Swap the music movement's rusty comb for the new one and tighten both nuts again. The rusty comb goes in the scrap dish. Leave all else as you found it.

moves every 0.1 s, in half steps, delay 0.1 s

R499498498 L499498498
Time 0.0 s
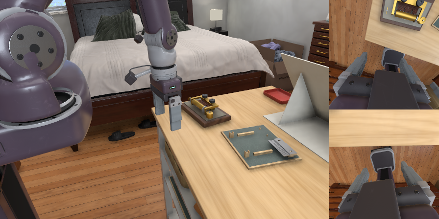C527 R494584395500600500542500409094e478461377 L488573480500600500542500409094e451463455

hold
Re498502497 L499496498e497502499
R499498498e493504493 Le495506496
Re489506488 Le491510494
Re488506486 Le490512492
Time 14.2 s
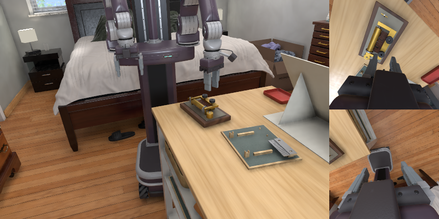C527 R452584506500600500400500495094e439471545 L540597480500600500580500560037e533487524

L501524490498532501500
L499522496497520499500
L500514500499510498500
L500506500
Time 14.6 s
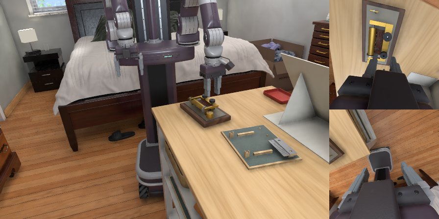C527 R452584506500600500400500495094e439471545 L540603477500600500593500537037e533491520

hold
hold
L499498503
hold
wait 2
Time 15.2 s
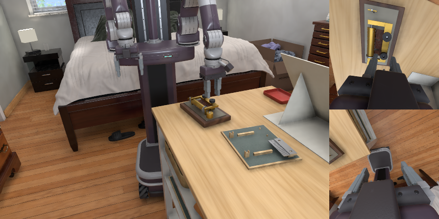C527 R452584506500600500400500495094e439471545 L540603477500600500593500537037e533492520

L500512500
L499526498
L499530498
L500522500
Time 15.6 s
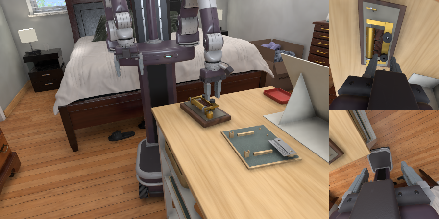C527 R452584506500600500400500495094e439471545 L540607477500600500593500537037e533494519

L499516503
L499510503
hold
hold
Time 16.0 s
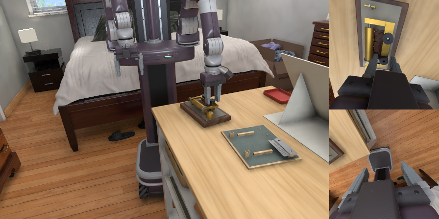C527 R452584506500600500400500495094e439471545 L540611477500600500593500537037e534496517

L498498501500500500475
hold
hold
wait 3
L499498503498454501500
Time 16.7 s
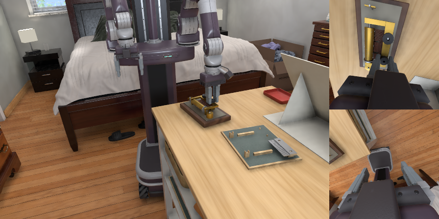C527 R452584506500600500400500495094e439471545 L540611477500600500593500537024e534497517

L499498503498408501500
L499498503500386500500
L499496503500384500500
L499496503500384500500
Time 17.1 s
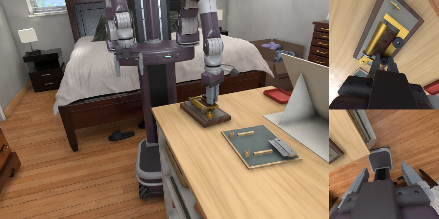C527 R452584506500600500400500495094e439471545 L540610477500600500554500584024e534496517

L499496503500384500500
L499496503500384500500
L499496503500384500500
L499496503500384500500
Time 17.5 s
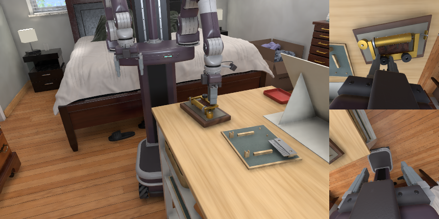C527 R452584506500600500400500495094e439471545 L540610477500600500484500599024e534496517

L499496503500386500500
L499496503500386500500
L499496503500384500500
L499496503500384500500
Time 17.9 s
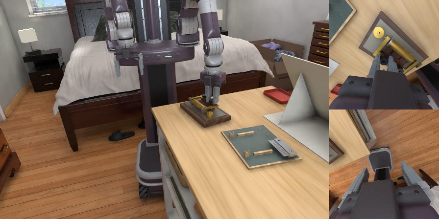C527 R452584506500600500400500495094e439470545 L540610477500600500416500554024e534496517

L499496503500384500500
L499496503500386500500
L499496503500386500500
L499496503500384500500
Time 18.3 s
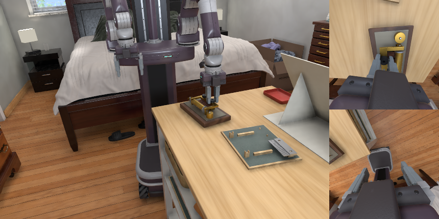C527 R452584506500600500400500495094e439470545 L540610477500600500406500465024e534496517

L499496503500384500500
L501496502500384500500
L501494502500386500500
L501494502500386500500
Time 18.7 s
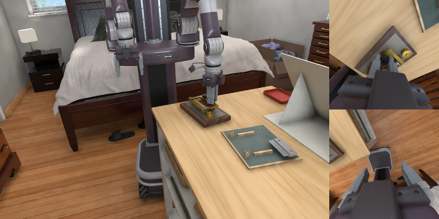C527 R452584506500600500400500495094e439470545 L540610477500600500454500411024e534496517

L501494502500384500500
L501494502500384500500
L501494502500384500500
L501494502500384500500
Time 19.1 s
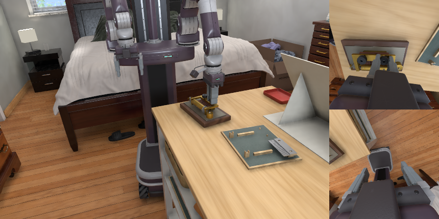C527 R452584506500600500400500495094e439471545 L540610477500600500534500406024e534496517

L501494502500384500500
L501494502500384500500
L501494502500392500514
L499494503500432500508
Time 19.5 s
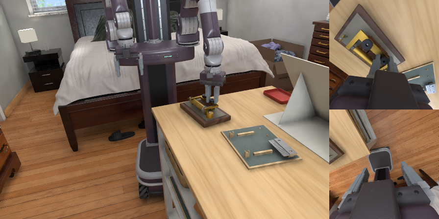C527 R452584506500600500400500495094e439470545 L540610477500600500593500463024e534496517

L499498503500474500500
hold
hold
hold
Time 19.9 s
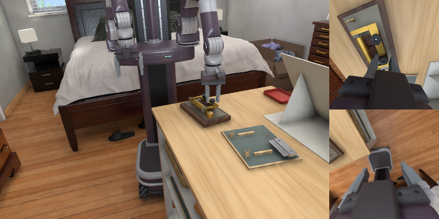C527 R452584506500600500400500495094e439471545 L541610477500600500600500492032e534496518

hold
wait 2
L498498501500546500500
L498498501500592500500
L499498503500614500500
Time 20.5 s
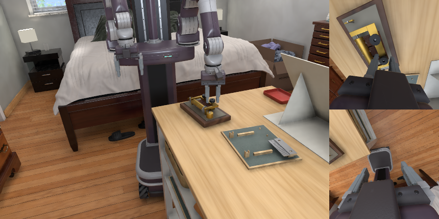C527 R452584506500600500400500495094e439471545 L540610477500600500598500481032e534496518

L499498503500616500500
L499498503500616500500
L498498501500616500500
L498498501500616500500
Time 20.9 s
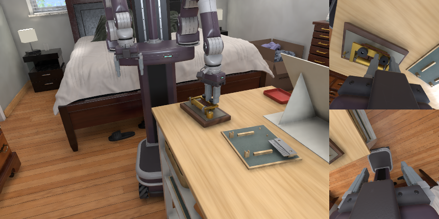C527 R452584506500600500400500495094e439471545 L540610477500600500543500410032e534496518

L498498501500614500500
L499498503500614500500
L499498503500616500500
L501498502500616500500
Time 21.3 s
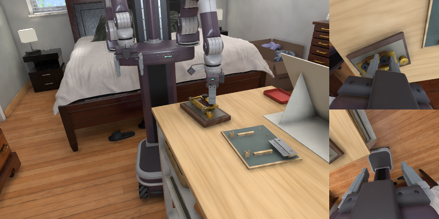C527 R452584506500600500400500495094e439471545 L540610477500600500472500404032e534496518

L501498502500614500500
L499498503500616500500
L498498501500616500500
L498498501500616500500
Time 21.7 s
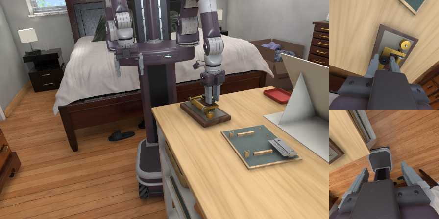C527 R452584506500600500400500495094e439471545 L540610477500600500410500456032e534496518

L498498501500614500500
Re500502500 L499498503500614500500e500496493
L501498502499616498500
L501498502499616498500
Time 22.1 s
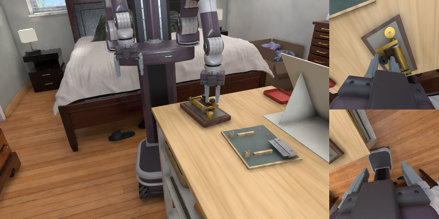C527 R452584506500600500400500495094e439471545 L540610477500600500411500546032e534496517

L499498503500616500500
L499498503500616500500
L499498503500616500500
L498498501500614500500
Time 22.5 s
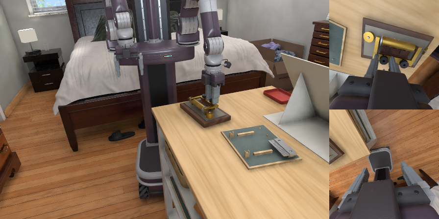C527 R452584506500600500400500495094e439471546 L540610477500600500475500597032e534496517

L500498500500614500500
L500498500499616498500
L501498502499616498500
L499498503500616500500
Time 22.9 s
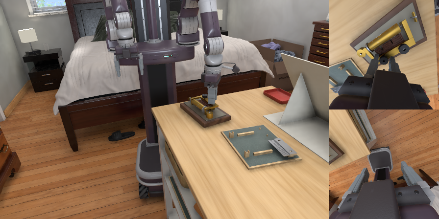C527 R452584506500600500400500495094e439471546 L540610477500600500546500589032e534496517

L499498503500608500500
L500498500498570501500
hold
L499498503500504500500
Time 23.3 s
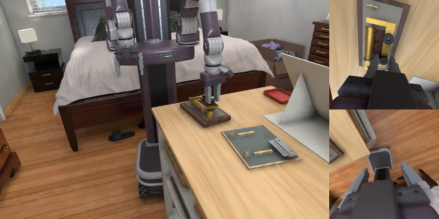C527 R452584506500600500400500495094e439471546 L541610477500600500593500536032e534496517

L499498503500500500480
hold
hold
hold
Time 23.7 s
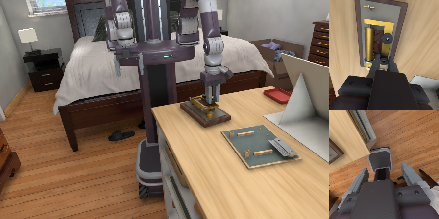C527 R452584506500600500400500495094e439471546 L540610477500600500594500535023e534496517

L499498503500492500500
L499498503500452500500
L499496503500410500500
L498496501500390500500
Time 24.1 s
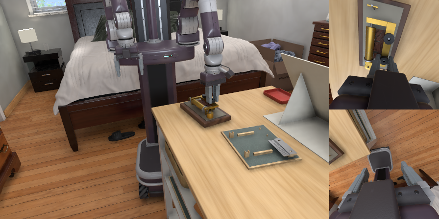C527 R452584506500600500400500495094e439471546 L540610477500600500588500548023e534496517

L498496501500386500500
L499496503500384500500
L499496503500384500500
L499496503500384500500
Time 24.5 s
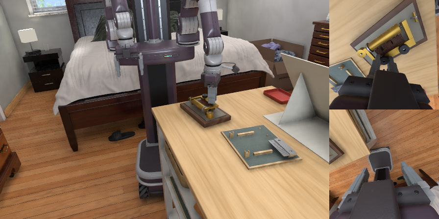C527 R452584506500600500400500495094e439471546 L540610477500600500526500597023e534496517

L499496503500384500500
L499496503500384500500
L499496503500386500500
L499496503500386500500
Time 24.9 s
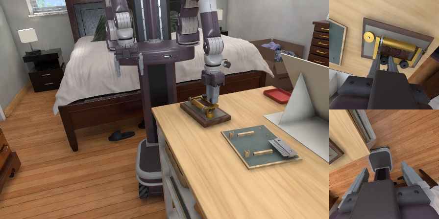C527 R452584506500600500400500495094e439471546 L540610477500600500437500578023e534496517

L499496503500384500500
L499496503500384500500
L499496503500384500500
L499496503500384500500
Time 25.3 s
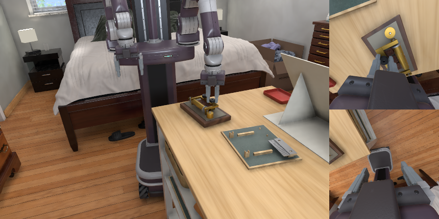C527 R452584506500600500400500495094e439471546 L540610477500600500401500516023e534496517

L499498503500384500500
L499498503500384500500
L498498504500384500500
L497498502500384500500
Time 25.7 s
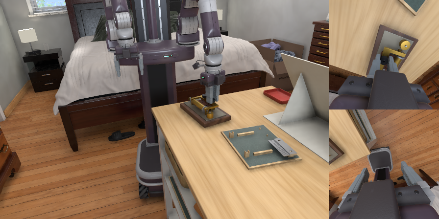C527 R452584506500600500400500495094e439471546 L540610477500600500422500438023e534496517

L497498502500386500500
L498498504500386500500
L498498504500384500500
L498496504500384500500
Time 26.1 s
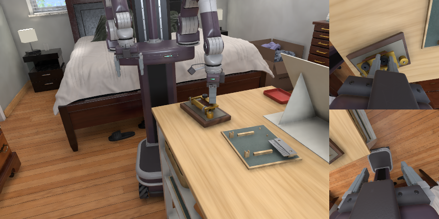C527 R452584506500600500400500495094e439471546 L540610477500600500493500400023e534496517

L497496502500384500500
L497496502500384500500
L497496502500384500500
L497496502500384500500
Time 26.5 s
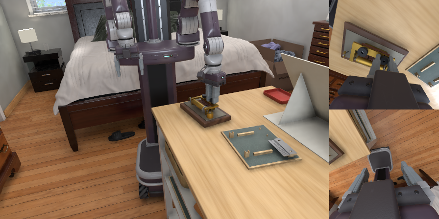C527 R452584506500600500400500495094e439471546 L540610477500600500577500436023e534496518

L498496504500392500515
L498496504500432500509
L498496501500474500500
hold
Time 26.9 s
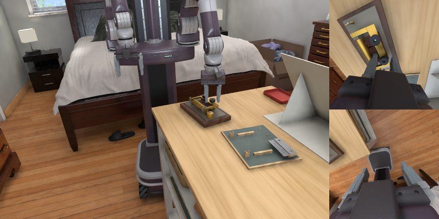C527 R452584506500600500400500495094e439471546 L540609477500600500600500492032e534496518

hold
hold
hold
L499498503500546500500
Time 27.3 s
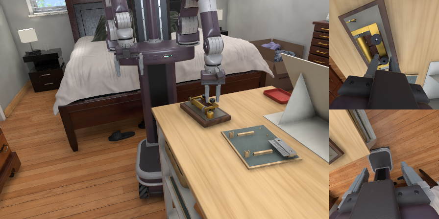C527 R452584506500600500400500495094e439471546 L540609477500600500600500492032e534496518

L499498503500592500500
L500498500500614500500
L500498500500616500500
L499500503500616500500
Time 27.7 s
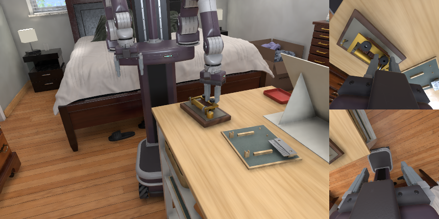C527 R452584506500600500400500495094e439471546 L540609477500600500576500435032e534496518

L499500503498616501500
L498498501500616500500
L498498501500616500500
L498498501500614500500
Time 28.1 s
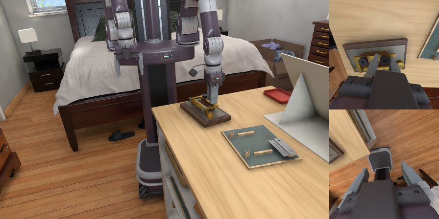C527 R452584506500600500400500495094e439471546 L540610477500600500503500400032e534496518

L499498503500614500500
L499498503500616500500
L501498502500616500500
L500498500500616500500
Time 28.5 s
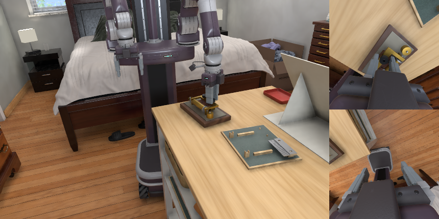C527 R452584506500600500400500495094e439471546 L540610477500600500428500431032e534496518

L498498501500616500500
L499498503500616500500
L499496503500614500500
L498498501500614500500
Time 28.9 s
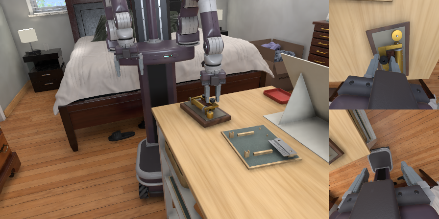C527 R452584506500600500400500495094e439471546 L540610477500600500401500517032e534496518

L498498501500616500500
L501498502499616498500
L501498502499616498500
L499498503500616500500
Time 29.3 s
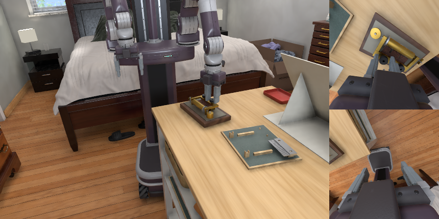C527 R452584506500600500400500495094e439471546 L540610477500600500438500578032e534496518

L498498501500616500500
Re500502500 L500498500500614500500e500496493
L499498503500614500500
L499500503500616500500
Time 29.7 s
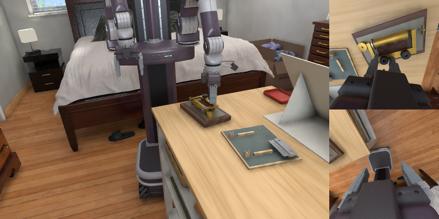C527 R452584506500600500400500495094e439471546 L540610477500600501526500596032e534496517

L499498503500616500500
L499498503498616501500
L498498501498608501500
L500498500499568498500
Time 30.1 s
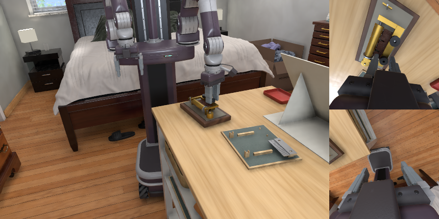C527 R452584506500600500400500495094e439471546 L540610477500600500584500554032e534496517

L500498500499526498500
L499498503
L499498503500500500480
hold
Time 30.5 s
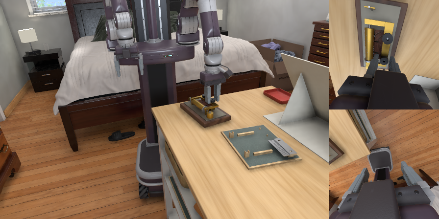C527 R452584506500600500400500495094e439471546 L540610477500600500593500536032e534496517

hold
hold
L498498501500492500500
L498498501500452500500
L499498503500410500500
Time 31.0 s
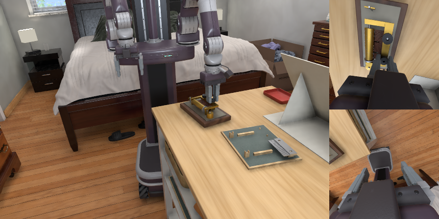C527 R452584506500600500400500495094e439471546 L540610477500600500593500537022e534496517

L499498503500390500500
L499498503500386500500
L499498503500384500500
L498498501500384500500
